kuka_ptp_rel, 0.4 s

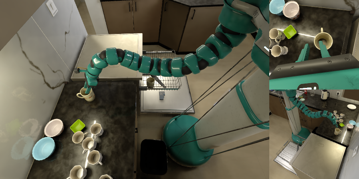R joints -24 19 19 16 36 -30 163, 852 -91 1004, 52 24 -82, 42 -91 0, 34. Torso joints 739. Camera 494 343 1668, 7 -54 -84, -100 -3 -6

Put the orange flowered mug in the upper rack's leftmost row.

PTP_REL {A1 -0.69, A2 0.38, A3 -0.69, A4 -1.39, A5 -1.80, A6 1.33, A7 -2.00}
